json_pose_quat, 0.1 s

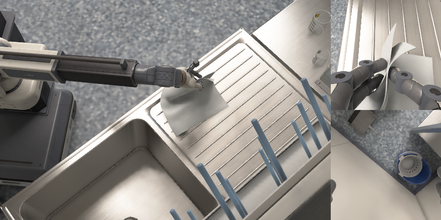R 629 23 1023, 0 0 -100, 0 100 0, 126, tips 0 -75 146, 12 74 147, -12 74 147. L 36 939 1008, -41 47 -78, 75 66 0, 0, tips 0 10 147, 12 -6 147, -12 -8 147. Camera 808 888 2418, -41 -4 -91, -9 100 0
{"right": {"position": [0.629, 0.023, 1.023], "rotation": [0.001, 0.000, -1.000, 0.001], "gripper": 0.126, "thumb": [0.000, -0.075, 0.146], "index": [0.012, 0.074, 0.147], "middle": [-0.012, 0.074, 0.147]}, "left": {"position": [0.036, 0.939, 1.008], "rotation": [0.301, -0.386, -0.861, -0.137], "gripper": 0.000, "thumb": [0.000, 0.010, 0.147], "index": [0.012, -0.006, 0.147], "middle": [-0.012, -0.008, 0.147]}}

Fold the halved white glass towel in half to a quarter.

{"right": {"rotation": [0.000, 0.000, -1.000, 0.000]}, "left": {"position": [0.050, 0.951, 1.001], "rotation": [0.312, -0.391, -0.852, -0.153], "thumb": [0.000, -0.001, 0.142], "index": [0.012, 0.001, 0.145], "middle": [-0.012, 0.000, 0.144]}}
